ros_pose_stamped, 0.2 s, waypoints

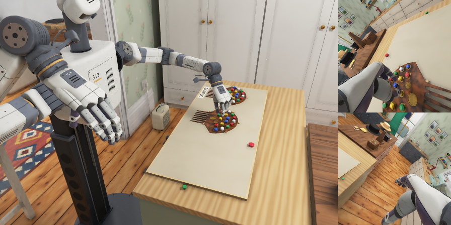R 400 -400 442, 0 0 -100, 100 0 0, 96, tips 15 -12 123, 21 106 124, 4 106 125, -13 107 122, -28 104 102. L 525 352 71, 2 3 -100, -72 69 1, 13, tips 15 -28 124, 15 -67 125, 7 -44 68, -10 -41 59, -22 -40 54. Base. Camera 738 -768 759, -34 78 -52, 92 38 -4
right_pose: {position: {x: 0.4001, y: -0.3999, z: 0.4423}, orientation: {x: -0.708, y: -0.707, z: 0.000, w: 0.000}}
right_gripper: {position: 0.0960}
right_thumb: {thumb_x: 0.0150, thumb_y: -0.0120, thumb_z: 0.1231}
right_index: {index_x: 0.0211, index_y: 0.1056, index_z: 0.1242}
right_middle: {middle_x: 0.0039, middle_y: 0.1063, middle_z: 0.1253}
right_ring: {ring_x: -0.0125, ring_y: 0.1067, ring_z: 0.1216}
right_little: {little_x: -0.0281, little_y: 0.1044, little_z: 0.1022}
left_pose: {position: {x: 0.5246, y: 0.3517, z: 0.0707}, orientation: {x: -0.391, y: 0.920, z: 0.010, w: 0.014}}
left_gripper: {position: 0.0125}
left_thumb: {thumb_x: 0.0149, thumb_y: -0.0277, thumb_z: 0.1245}
left_index: {index_x: 0.0148, index_y: -0.0665, index_z: 0.1255}
left_middle: {middle_x: 0.0068, middle_y: -0.0438, middle_z: 0.0677}
left_ring: {ring_x: -0.0102, ring_y: -0.0406, ring_z: 0.0594}
left_little: {little_x: -0.0218, little_y: -0.0396, little_z: 0.0538}
base: {forward: 0.0000, left: 0.0000, turn_left: 0.000}

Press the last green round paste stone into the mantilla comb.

right_pose: {position: {x: 0.3998, y: -0.4001, z: 0.4420}, orientation: {x: -0.708, y: -0.707, z: 0.000, w: 0.000}}
left_pose: {position: {x: 0.5212, y: 0.2951, z: 0.0728}, orientation: {x: -0.410, y: 0.910, z: 0.039, w: 0.055}}
left_gripper: {position: 0.0130}
left_thumb: {thumb_x: 0.0149, thumb_y: -0.0273, thumb_z: 0.1245}
left_index: {index_x: 0.0146, index_y: -0.0667, index_z: 0.1254}
left_middle: {middle_x: 0.0058, middle_y: -0.0438, middle_z: 0.0727}
left_ring: {ring_x: -0.0102, ring_y: -0.0401, ring_z: 0.0636}
left_little: {little_x: -0.0219, little_y: -0.0393, little_z: 0.0553}
base: {forward: 0.0000, left: -0.0001, turn_left: 0.000}
